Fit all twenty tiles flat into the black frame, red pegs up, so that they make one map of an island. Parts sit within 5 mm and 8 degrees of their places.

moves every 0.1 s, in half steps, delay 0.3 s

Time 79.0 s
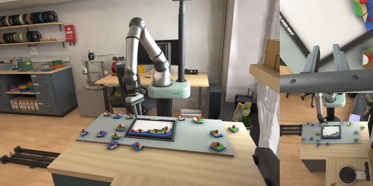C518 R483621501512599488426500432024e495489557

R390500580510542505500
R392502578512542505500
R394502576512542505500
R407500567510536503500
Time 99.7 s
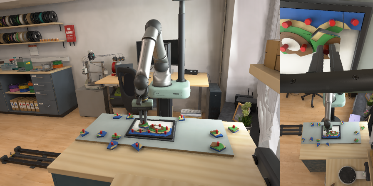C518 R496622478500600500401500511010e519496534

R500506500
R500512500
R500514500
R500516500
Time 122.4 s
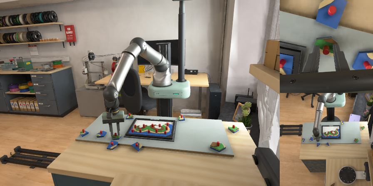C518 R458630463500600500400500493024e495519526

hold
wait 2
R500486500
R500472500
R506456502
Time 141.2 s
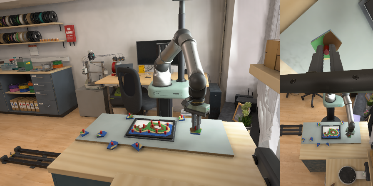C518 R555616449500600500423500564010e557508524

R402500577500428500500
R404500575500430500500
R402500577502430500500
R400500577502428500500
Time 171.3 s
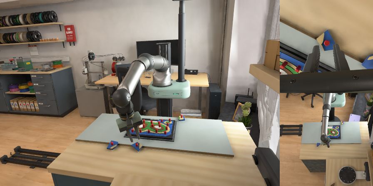C518 R485623438518598512406521474024e505542513

R504522502507512511500
R506532504509512509500
R504534506506508506500
R502530504
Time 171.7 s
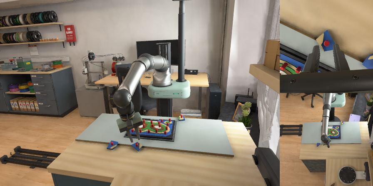C518 R486626438515598514404518479024e506543512

R504520502
R502512502
R500506502
hold
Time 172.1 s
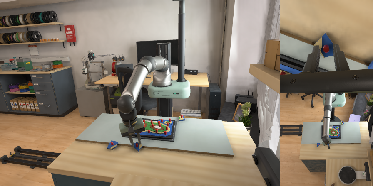C518 R487632439513598516403515483024e507546511

R500500500
R500500500500502500475
hold
hold
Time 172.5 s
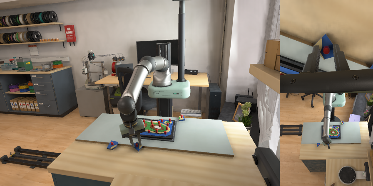C518 R487633440513598516403516483024e507546511

hold
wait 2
R500484500
R500464500
R500444500
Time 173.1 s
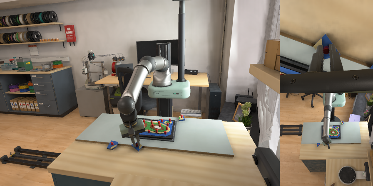C518 R487633440513598516403516484010e507546511

R502436502
R505442510500512500500
R508458521498526500500
R515476535496544502500
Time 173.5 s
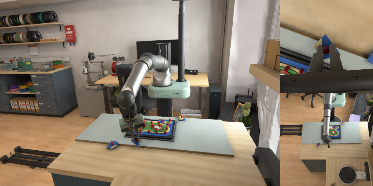C518 R487622440513598516403515484010e508539512

R522492550494560506500
R529498560491574507500
R529498568491582507500
R531500573493586510500e557416544
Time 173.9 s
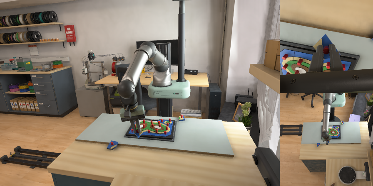C518 R490616447515599508402513515010e510520519

R531500573495588510500e569430537
R533500571497586512500e574444534
R531500571501586512500e576454530
R531502571503586512500e583468522
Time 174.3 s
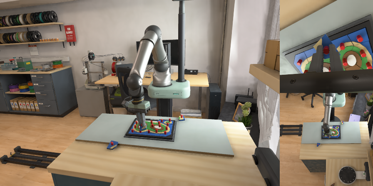C518 R497616462508599494430510571010e522500529

R531500571503586512500e589478519
R531500571505586512500
R531502571507586511500
R531510569509586509500
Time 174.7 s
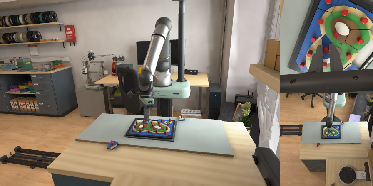C518 R503616478494600493488506599010e540492535

R529518564510580507500
R524528552510566505500
R517534541508552505500
R510530525506532502500
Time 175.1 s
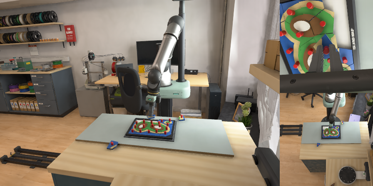C518 R510618493487599505549502587010e557493537

R507522515502516500500
R502512506500506500500
R500504502500502500500
hold
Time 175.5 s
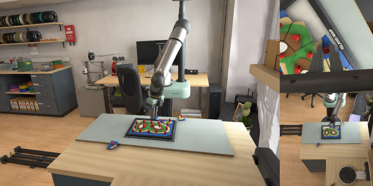C518 R512624499487598513571500571010e562498534

hold
R500502500498500498500
R500506500496500498500
R498510500
R500514498
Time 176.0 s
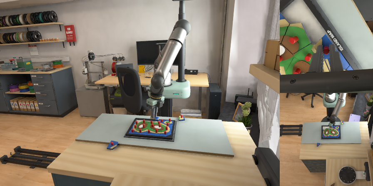C518 R512625500488598513572500570010e561498533

R500516498
R500516500
R502512500
R502508500
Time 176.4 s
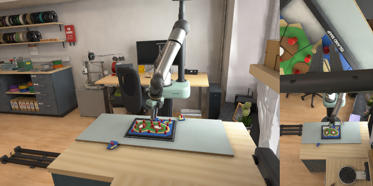C518 R512627499488599511572500570010e560499532

R502504500
R502504500
hold
hold
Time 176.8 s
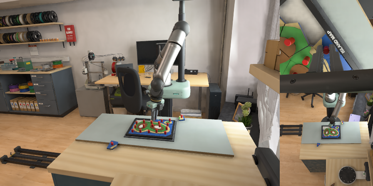C518 R512630500488599511572500570010e560500531

hold
R500502500500500498514
hold
R500500500
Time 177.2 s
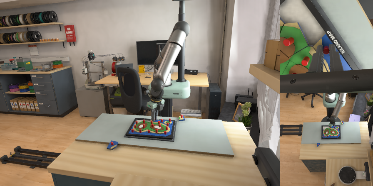C518 R513630500488599512572500570010e560501531

hold
R500498500
R500492500
R500486500
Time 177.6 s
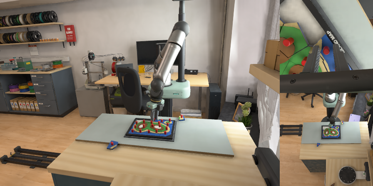C518 R513630500489599512572500570024e560501531

R500478500
R502472500500498500500
R514474503498490500500
R534482505498480498500
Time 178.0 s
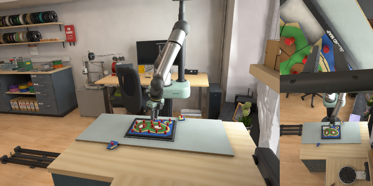C518 R513627500489599512572500570024e560499532

R558490508496466496500
R577496512494452494500
R593500515497442492500
R603500516497434490500
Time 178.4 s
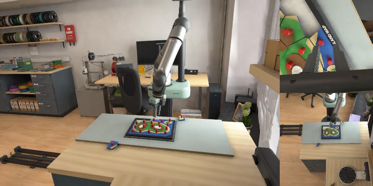C518 R520623501489599508560500580024e562493539

R605500516497434490500
R601500516497436490500
R585500513499446490500
R563500511501460492500
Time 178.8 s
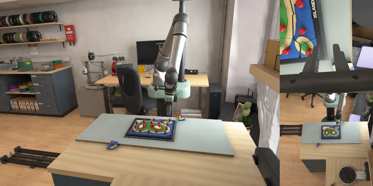C518 R541623504494600501517500599024e563487547

R540500507502476494500
R520500504502488496500
R506500500500496498500
hold
